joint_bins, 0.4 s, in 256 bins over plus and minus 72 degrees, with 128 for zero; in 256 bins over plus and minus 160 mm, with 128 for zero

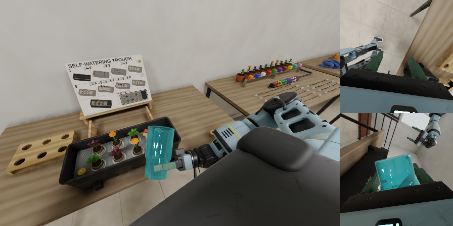R joints 86 62 -125 122 -124 -40 48, 335 -113 968, 31 95 7, -57 13 81, 85. L joints 115 79 -91 133 -83 95 -37, 326 342 1063, 0 0 -100, 100 -2 0, 69. Torso joints 484. Base. Head -32 41. Camera 128 -44 1415, 64 -39 -66, -52 -85 0

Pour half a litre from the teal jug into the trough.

128 128 128 128 128 127 130 174 128 128 128 128 128 128 128 161 128 128 128 128 128 128
